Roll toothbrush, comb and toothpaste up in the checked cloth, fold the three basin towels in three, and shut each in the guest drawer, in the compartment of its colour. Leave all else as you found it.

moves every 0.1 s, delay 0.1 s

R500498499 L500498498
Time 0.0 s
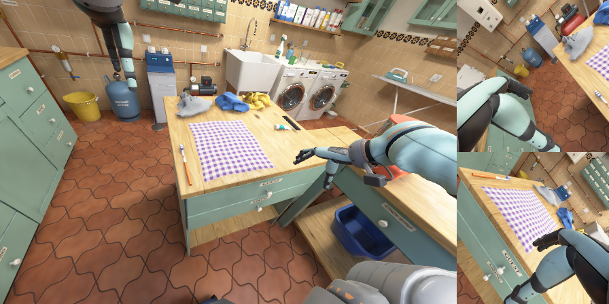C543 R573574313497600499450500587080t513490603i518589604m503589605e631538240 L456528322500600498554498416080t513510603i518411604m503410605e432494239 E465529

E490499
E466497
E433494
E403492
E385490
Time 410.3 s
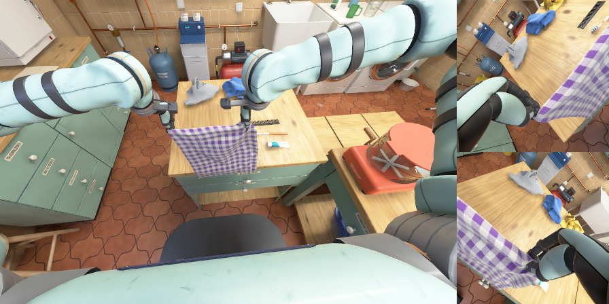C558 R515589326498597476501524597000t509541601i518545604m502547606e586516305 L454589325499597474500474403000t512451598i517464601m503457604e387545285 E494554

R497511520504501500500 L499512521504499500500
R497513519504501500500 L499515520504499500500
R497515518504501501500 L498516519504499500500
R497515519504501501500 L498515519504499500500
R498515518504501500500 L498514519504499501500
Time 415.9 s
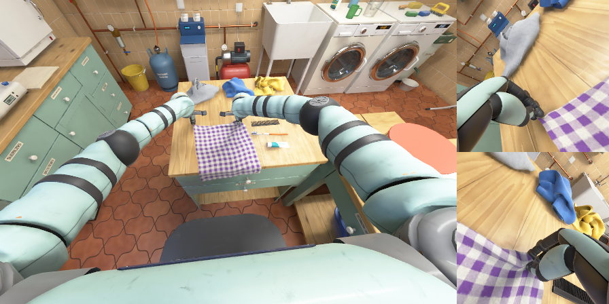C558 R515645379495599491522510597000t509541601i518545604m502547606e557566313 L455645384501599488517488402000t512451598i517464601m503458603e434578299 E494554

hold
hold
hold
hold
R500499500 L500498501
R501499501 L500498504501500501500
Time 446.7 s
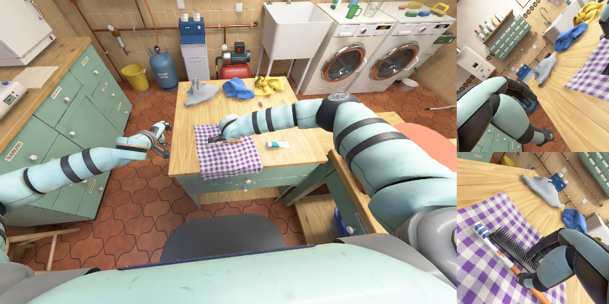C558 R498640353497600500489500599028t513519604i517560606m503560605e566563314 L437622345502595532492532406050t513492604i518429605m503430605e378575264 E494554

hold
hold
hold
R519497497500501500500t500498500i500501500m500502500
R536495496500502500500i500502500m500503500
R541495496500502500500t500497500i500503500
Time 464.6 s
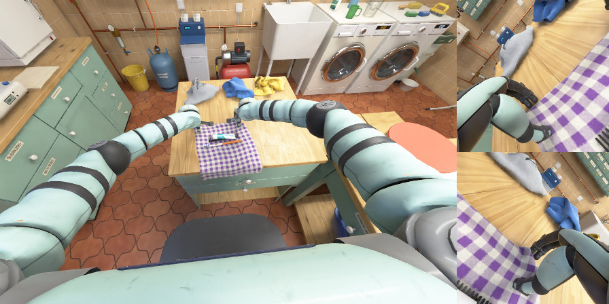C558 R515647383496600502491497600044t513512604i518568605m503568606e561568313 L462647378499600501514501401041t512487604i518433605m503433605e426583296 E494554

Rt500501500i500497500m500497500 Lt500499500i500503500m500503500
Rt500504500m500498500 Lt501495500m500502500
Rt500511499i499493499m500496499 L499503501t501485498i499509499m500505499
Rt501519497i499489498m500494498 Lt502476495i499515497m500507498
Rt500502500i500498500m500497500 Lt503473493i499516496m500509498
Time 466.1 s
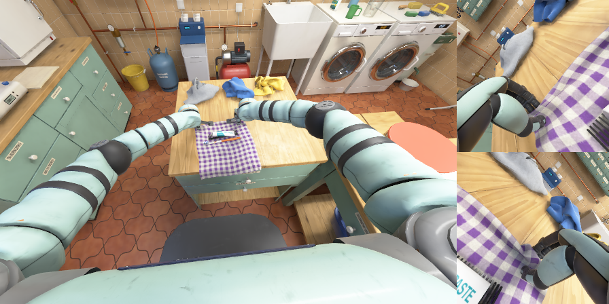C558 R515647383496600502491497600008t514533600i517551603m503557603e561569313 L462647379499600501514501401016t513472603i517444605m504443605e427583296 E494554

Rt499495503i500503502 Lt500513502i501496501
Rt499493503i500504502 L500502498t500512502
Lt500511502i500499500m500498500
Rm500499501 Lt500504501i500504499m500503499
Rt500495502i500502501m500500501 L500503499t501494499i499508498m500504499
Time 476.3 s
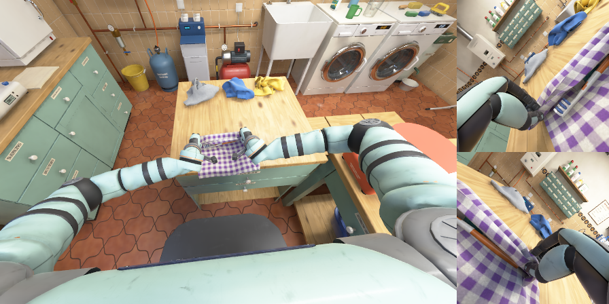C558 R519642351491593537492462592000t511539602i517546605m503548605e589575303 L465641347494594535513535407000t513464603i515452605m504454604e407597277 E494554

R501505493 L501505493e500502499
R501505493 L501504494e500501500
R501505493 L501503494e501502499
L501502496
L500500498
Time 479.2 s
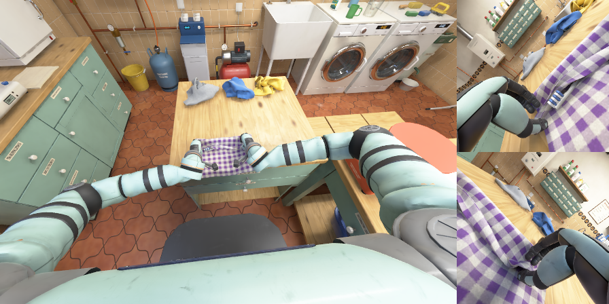C558 R520645346491593537492463592020t513523605i518555605m504556605e591578301 L466643341494594535513535407020t512477604i518444605m503444605e406599274 E494554

R500491497t500498500m500502500 L497491497i500498500m500498500
R501491497t500498500 L498491497i500499500
R502490497t500498500i500501500m500502500 L499490497501500500500t500503500i500497500m500497500
R503489494502501500500t500497500i500503500m500503500 L501488494503501500500
R504488491504502500500i500502500m500502500 L503487492504502501500
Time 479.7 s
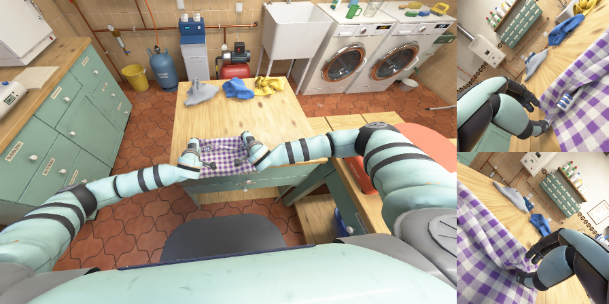C558 R521640345491593537492462592025t512521604i518558605m504558605e592575301 L465639340494593535513536407026t512480604i518441605m503441605e404599273 E494554

R504486490505502500500t500495500i500504500m500504500 L504487491504502501500t501504500i500497500m500497500e498499500
R504486491505502501500t500498500i500502500m500502500 L504487490504502500500e498499500
R504487491504502501500t500495500i500505500m500505500 L504487491505502500500t500505500i500495500m500495500e498500498
R503488490504502500500 L503489492505502501500e498500498
R502492493 L501493495
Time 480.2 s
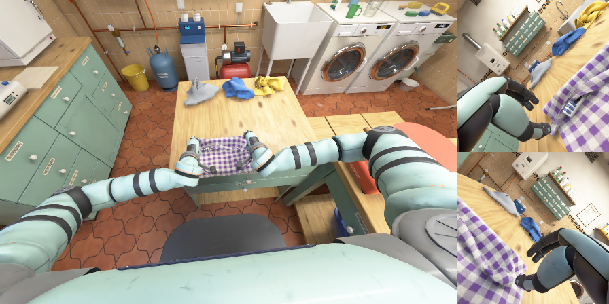C558 R523634340492589544496455589033t512516604i518563606m503563605e596576299 L467632336495590543509543410035t513484604i518437605m503437605e402599272 E494554

R500497498501501500500 Lt500501500
hold
R500499499
hold
hold
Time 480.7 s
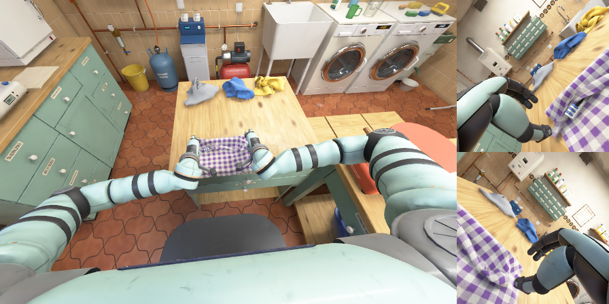C558 R523632339493588547497453588039t512513604i518566606m503566605e596577298 L467631335495589545508545411040t512487604i518434605m503434605e402599271 E494554

R501500486504497501500t500498500i500501500m500501500e503503496 L502500487504502500500t500502500i500499500m500499500
R501501472508495502500i500502500m500502500e507510490 L503501475508505500500t500503500i500498500m500498500
R500501468510495502500t500497500m500502500e506514487 L503501471510506500500
R500502468510494502500i500502500e505515487 L502502471510505500500t500502500i500498500m500498500
R500502469510494502500t501497500i500502500m500502500e505514488 L503503472510505500500t500502500i500498500m500498500
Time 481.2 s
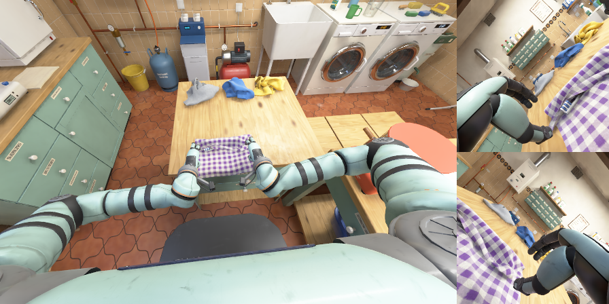C558 R523633328487582556493443582043t512511604i518567605m503567605e599581294 L468631326499583555502555417044t512489604i518433605m503432605e399600267 E494554

R501503470509495502500i500502500m500502500e504514488 L503504474510506500500t500502500i500497500m500498500
R502502470509495502500t500498500i500503500m500503500e504512487 L502503474509506500500t500502500m500498500
R502503470510494502500t500498500 L502505473509505500500
R501509476511495502500 L501510478511504500500
R501517484511497503500 L499516485511504499500
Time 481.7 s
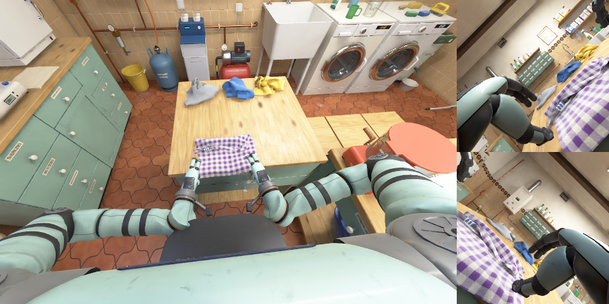C558 R524636313478570568487429569049t513508605i518570606m503570605e601588287 L469634312505571570495570429049t512491604i518430605m503430605e396602259 E494554

R501519488510497503500 L500519488511503499500
R501519489510497503500e493516490 L501520489511503499500e508509493
R502520489511497504500e491517489 L501519489511503499500e509509494
R501518490510497504500e493517486 L501517489510503499500e509509493
R500510494506498502500e497511489 L501510493506502499500
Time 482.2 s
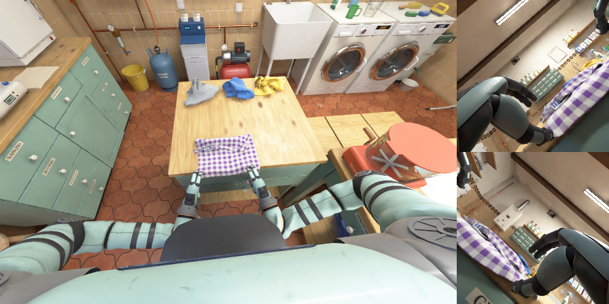C558 R524647307470552580488415551050t513508605i518571605m503571605e598598280 L470644306511555583492584446049t512491604i518430605m503430605e399607254 E494554

L500502497
hold
R500499500
hold
hold
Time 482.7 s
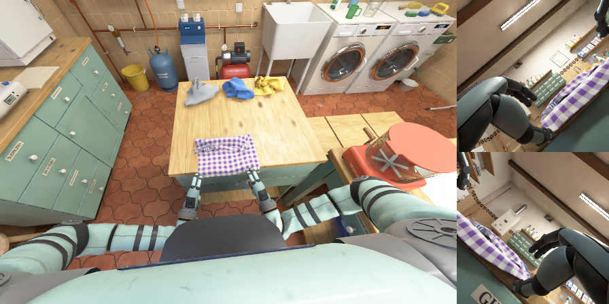C558 R524649307469549581488413548050t513508605i518571605m503571605e597601277 L470646305513552585492586449049t512491604i518430605m503430605e400609253 E494554

R500501503499499500500 L500502504499503500500t500501500m500499500
R499505508499498499500 L500506509499505500500i500499500
R499506511499497499500 L500507511499506500500
R498505511498497499500 L500507512498506500500t500501500
R498505510498497499500 L499506511498506501500
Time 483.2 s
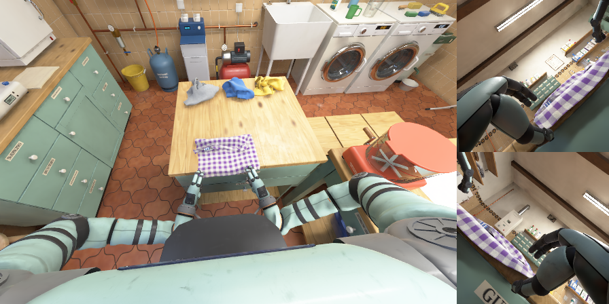C558 R524651311466551579486414550050t513508605i518571605m503571605e596600279 L470649309519553583488585448050t512492604i518429605m503429605e400607256 E494554

R498506510499497500500 L499504510499506501500
R497503509499498500500 L500502509
R497500506t500501500i500499500 L502500507
R497499505 L502499507
R497499506i499500500e499502498 L502499507
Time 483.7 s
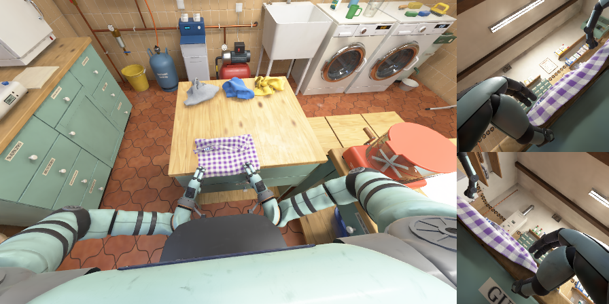C558 R522654316464553577484415551050t513508604i518570605m503571605e595598282 L471651315524554581484584448051t512493604i518429605m503429605e400604261 E494554

R498499507i499500500m500499500 L502499506
R498499507t500501500 L502499506
R497498506i500499500 L502499507e503498508
R497497505 L502499506
R498497503 L501499503
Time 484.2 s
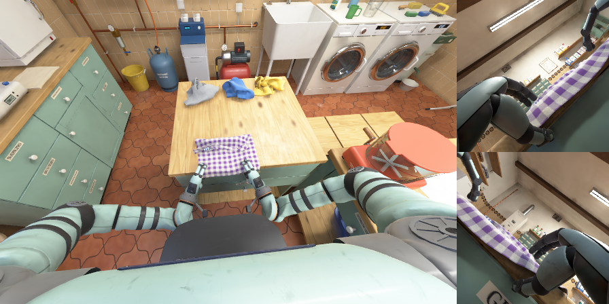C558 R521654320464553577484415551048t513509605i517570605m503570605e594598283 L472651319524554581484584448051t512493604i518429605m503429605e402604264 E494554

R499498501
hold
hold
R501498498t500503500i500498500m500497500 L499498499t500497500i500503500m500502500
R501498497t500504500m500498500 L499497498t501495500i500504500
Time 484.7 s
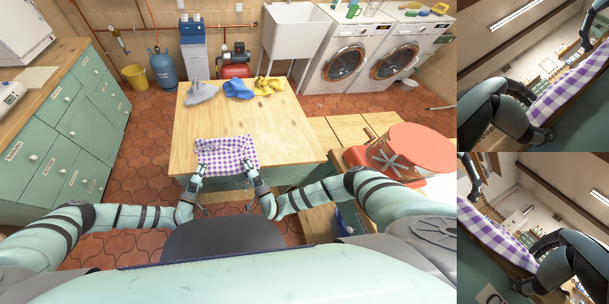C558 R520654321464553577484415551048t513509605i518569605m503570605e593598283 L472651320523554581484584448051t512493604i518429605m503429605e402604264 E494554

R501498497t500511499i500493499m500496499 L500496497t500497500i500503500
Rt500504500i500496500m500496500 L500496497t500495500i500505500m500505500
R500497498t500504500i500495500m500495500 L499496497t500496500i500505500m500505500
R501497498t500503500i500496500m500495500 Lt500496500i500505500m500505500
R501497498i500495500m500495500 L500497498t500496500i500505500m500505500
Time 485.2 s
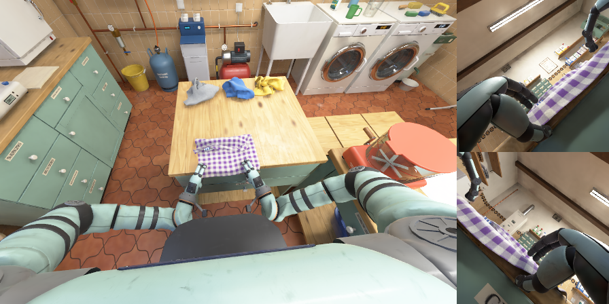C558 R521653320464553577484415551035t513516604i517563605m503564605e594598283 L472650319523554581484584448039t513487604i518435605m503434605e401603264 E494554

R501497497t500503500i500495500m500495500 L500496497t500496500i500504500m500505500
R501497497t500503500i500495500m500495500 L500496497t500496500i500504500m500505500
Rt500503500i500495500m500495500 L499497498t500494500i500504500m500505500
R501497498t500504500i500495500m500495500 L499497497t500496500i500504500m500505500
R501497497t500504500i500495500m500495500 L499496497t500494500i500504500m500505500
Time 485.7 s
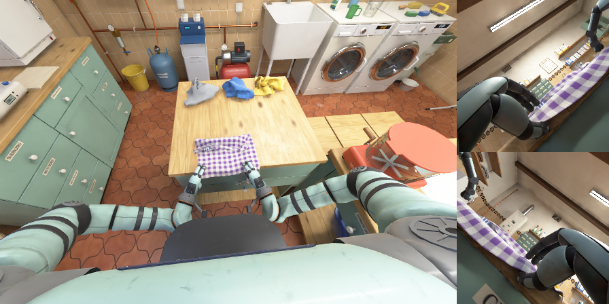C558 R521652319464553577484415551023t513521604i517556605m503557605e595598283 L471649318523554581484584448026t513481604i518442605m503442605e400603264 E494554

R501497497t500504500i500495500m500495500 L499496497i500504500m500505500
R501497498t500504500i500495500m500495500 L500497497t500496500i500504500m500505500
R501497497t500504500i500495500m500495500 L500497497t500496500i500504500m500505500
R501497497t500504500m500496500 L500497498t500496500i500504500m500505500
Rt500504500m500497500 Lt500496500i500504500m500505500
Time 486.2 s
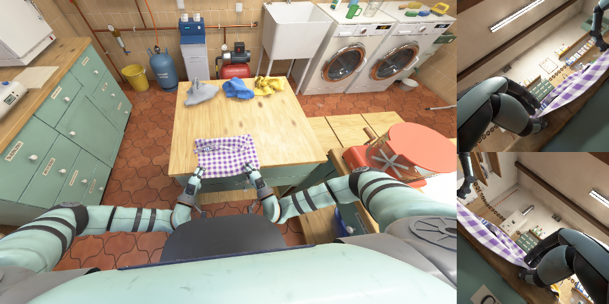C558 R522651318464553577484415551010t513526604i517549605m503549605e596597282 L471648316523554581484584448014t513475605i518447605m503449605e399603263 E494554

Rt500504500 Lt500495500i500504500
Rt500503499i500497499m500498499 Lt500495500i500505500m500505500
Rt501511496i500491497m500495498 Lt500495500i500505500m500506500
Rt502518493i499486495m500493497 Lt500495500i500505500
Rt502518492i499487494m500493497 Lt500495500i500505500m500506500
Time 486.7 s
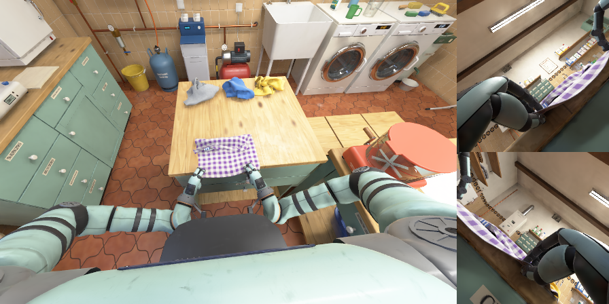C558 R522651317464553577484415551000t514533603i518545605m503545604e596597282 L471648317523554581484584448001t513469605i518454605m503456606e399603263 E494554

Lt500495500i500505500m500506500
Ri500486494 L500499499t500494500i500506499m501506499
Rt502515493 Lt500492499i500506498m501502498
Lt500489497i499506498m501506497
Rm501497499 Lt502481493i498511495m501509495
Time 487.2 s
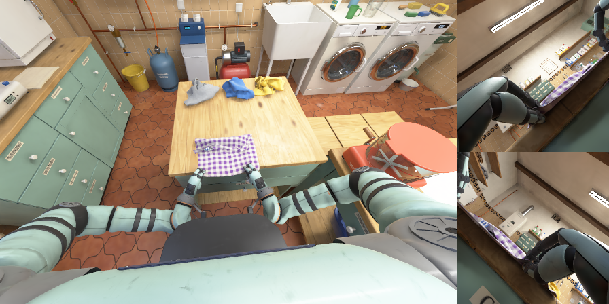C558 R522651318464553577484415551000t514536602i519544605m503542603e596597283 L471648317523554581484584448000t512468606i519457606m503457607e399603263 E494554

Lt503473489i497517492m501513494
Lt503472488i497518492
Rm500496498
L500500499499500500500
hold
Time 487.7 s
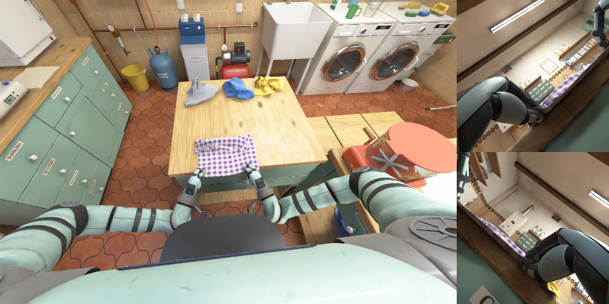C558 R522651318464553577484415551000t514536602i520543605m504542603e596597283 L471647317523554581484584448000t511466606i519458605m503458607e399603263 E494554

hold
R500493501496502498500 L500494501495498501500
R499488502491504496500 L500489502490496502500
R499486502490504496500e505487509 L500486502489496503500
R500486502490504496500e505486509 L500483503489496503500
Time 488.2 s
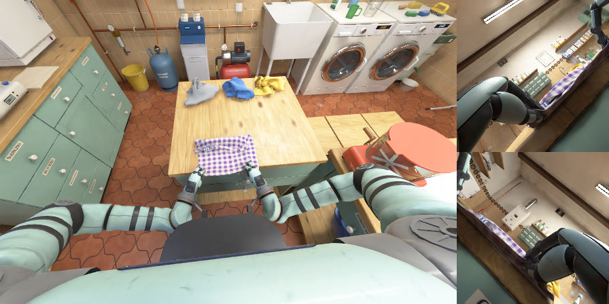C558 R521648318469561573483421559000t514537602i520543605m504541603e598595283 L471645317519563575485578439000t511465605i519458605m503460606e397601264 E494554

R499484504488504495500t501514494e505485509 L500482505488495502500
R499481506487504495500e506482511 L499482507487495502500
R499481508487503495500 L499481508486496503500
R499482510486503495500t501514494 L499480509486496503500e498489513
R499483512486503496500 L499483511485496503500e500488515
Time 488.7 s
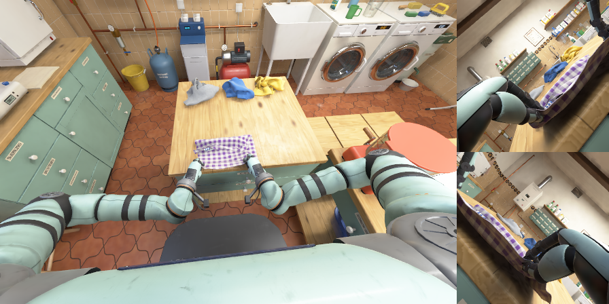C558 R521639321479579558481439577000t514537602i520544605m504541603e600586289 L471636320510581558487559421000t511465605i519458605m503460607e395596267 E494554

R500484513485503496500i497486494 L499485513485496502500e501487516
R499484514485503495500 L499485514485497502500
R498484514485503495500 L499485514484497502500
R498485514485503495500t503514493 L498485514484497502500
R498487515485502496500t503515493m501496499e493473516 L498487515485497502500
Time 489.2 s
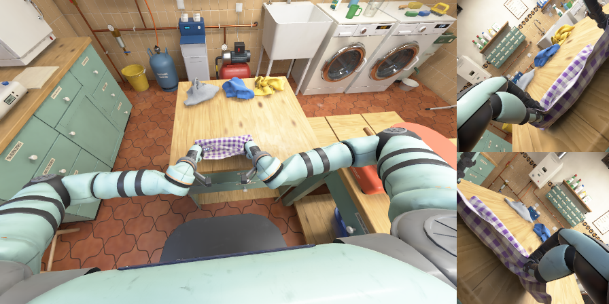C558 R520631327488594533482465592000t512537602i514544605m503540603e600575297 L471629327503595533490533406000t511464605i519459605m503459607e396589276 E494554

R499489518486502496500e492472516 L497489517485497501500
R499491520486503496500i502485493 L496490519485496501500
R499492520486503496500i502485493 L496491519486496501500
R499492520486503496500i501483493 L496492520486497501500
R499492520486503496500 L497492520486497501500
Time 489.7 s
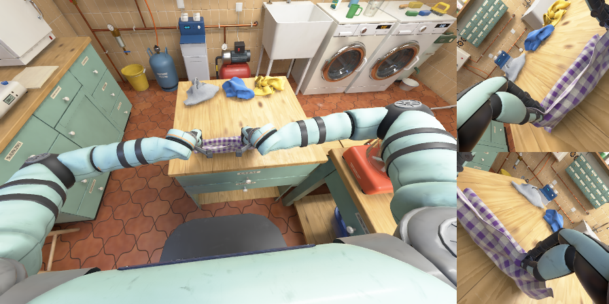C558 R519625336495600506485493599000t519539602i519546606m504537602e596561304 L470624336500600505495505400000t511464605i519459605m503459607e399580285 E494554

R499493520486503497500 L497493520486497501500
R499496520488503498500 L497498519488497500500
R498499519490502498500 L498502518490497500500
R498501519491502498500t498514493 L497503517491497500500
R499502519491502498500 L497502517491497500500
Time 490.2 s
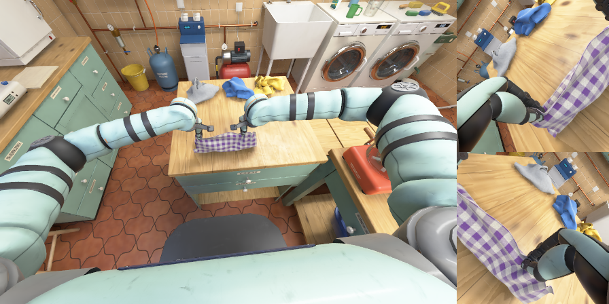C558 R518623346499598483489517598000t517538602i516546606m504537602e589554309 L469624346499598481500481402000t511464605i519459605m503459607e406574292 E494554

R499503518491502498500 L497503517491497500500
R500504517491502498500 L498504516491498500500
R501506514493502499500 L498506514492498500500
R501508512494502499500 L497507512494497500500
R501509511495502499500 L497508510495497500500
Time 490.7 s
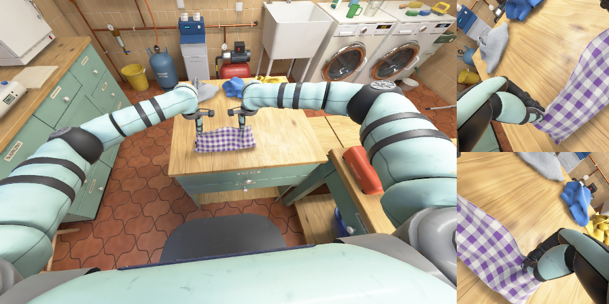C558 R518626355500594466493534594000t517538602i516546606m504537602e580556312 L468627354501593464504464407000t511464605i519459605m503460607e414572297 E494554

R500508510495502499500 L497508510495498500500
R500508510495502499500 L497508510495498500500
R500508509495502499500 L497508509495498500500
R501505504497501499500 L498505505
L499501501
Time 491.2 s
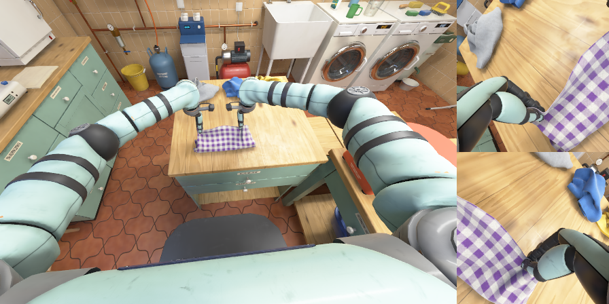C558 R517630361500590456496544590000t517538602i517546606m504537602e572560313 L468632360503589454507454412000t511464605i519459605m503461606e423572299 E494554

L499499499501499501500
hold
R501499499
hold
hold
hold
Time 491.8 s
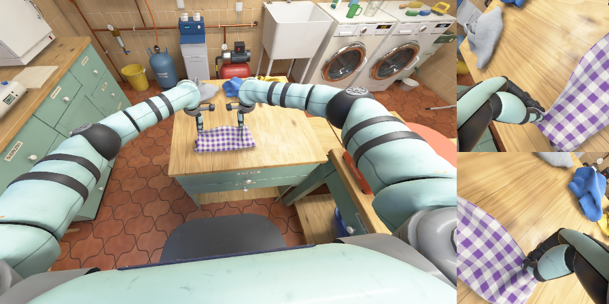C558 R517631361500590456496544590000t517538602i517546606m504537602e571560313 L468632360503589454508454411000t511464605i519459605m503461606e424573300 E494554

hold
hold
hold
hold
hold
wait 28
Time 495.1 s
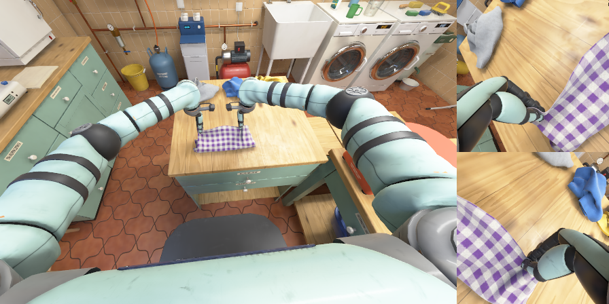C558 R517631361500590456496544590000t517538602i517546606m504537602e571560313 L468632360503589454508454411000t511464605i519459605m503461606e424573300 E494554

hold
hold
hold
hold
hold
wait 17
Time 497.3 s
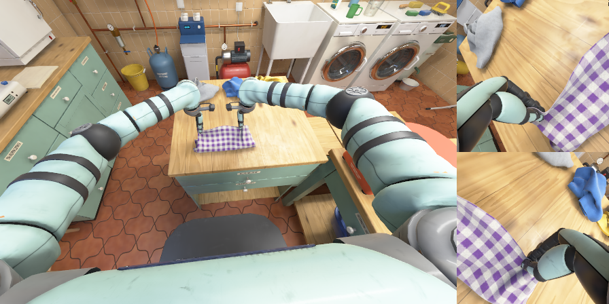C558 R517631361500590456496544590000t517538602i517546606m504537602e571560313 L468632360503589454508454411000t511464605i519459605m503461606e424573300 E494554

hold
hold
hold
hold
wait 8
R501500502 L498500502
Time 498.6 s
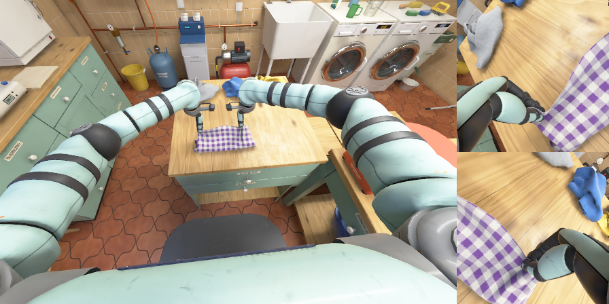C558 R517631361500590456496544590000t517538602i517546606m504537602e571560313 L468632360503589454508454411000t511464605i519459605m503461606e424573300 E494554

R500501506 L498502506
R500502507501500499500 L498503507501500500500
R500502507 L498502507
R499502506 L498501507502500501500
R500501506502500500500 L498501506
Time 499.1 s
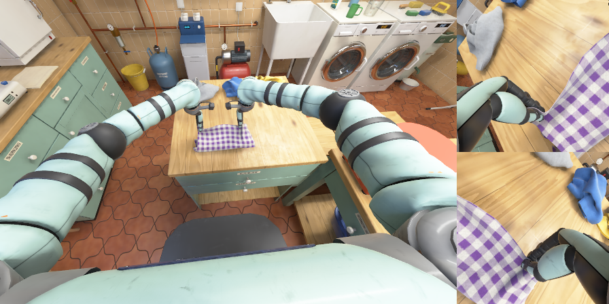C558 R517632364500590457497543590000t517538602i517546606m504537602e568562313 L467633364503589455508455411000t511464605i519459605m503461606e427573300 E494554

R500502506 L498502505502500500500
R500503505502500500500 L498503504503500500500
R500504504503500500500 L498504504503500501500
R500504504503500500500 L499504504502500501500
R500504504503501500500 L499504504503500501500
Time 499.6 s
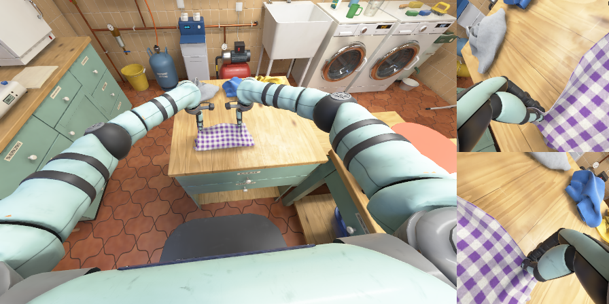C558 R516635368500592460496540592000t517538602i517546606m504537602e565564313 L467636367503591458508458410000t511464605i519459605m503461606e430573301 E494554

R500505504503500500500 L498504504
R501506502503500500500 L499506502503500500500
R501507499 L500508500503500500500
R500508499503500500500 L499508499503500501500
R500508500 L499507499503500501500
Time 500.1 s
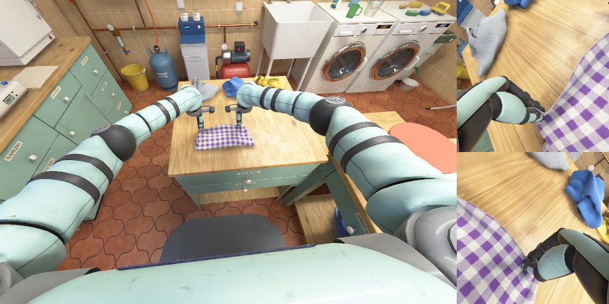C558 R516639370499593464497536593000t517538602i517546606m504537602e563566313 L467640369502592462508462408000t511464605i519459605m503461606e433574300 E494554

L500504498
R501500499501500500500
hold
L499498498
hold
R500501497 L499501498
